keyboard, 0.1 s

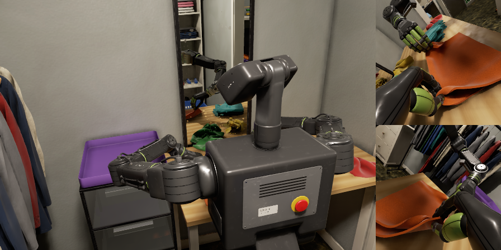R 207 699 1136, -26 95 -15, -83 -30 -46, 3, tips 17 40 123, 21 58 126, 4 58 125, -13 52 122, -27 54 109. L 8 733 1113, 13 99 4, -96 14 -25, 1, tips 17 -45 121, 19 -61 125, 3 -61 126, -13 -54 122, -28 -56 109. Base. Camera 1580, -2 40 92, 100 6 0

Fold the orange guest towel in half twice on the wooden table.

R> f3 w3 e2 j1 x3 L> a1 f2 w2 x1
